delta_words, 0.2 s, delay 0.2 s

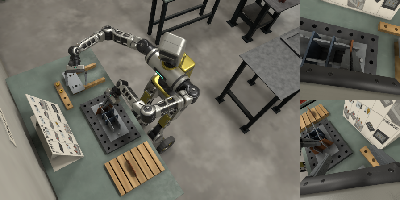R -297 1499 971, 9 64 -76, -99 0 -12, 108. L -115 1584 865, -54 77 -33, -53 0 85, 5. Base. Camera 1658, 10 86 51, 99 -12 0

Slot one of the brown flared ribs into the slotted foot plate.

R right 0 L open 15 B500500500
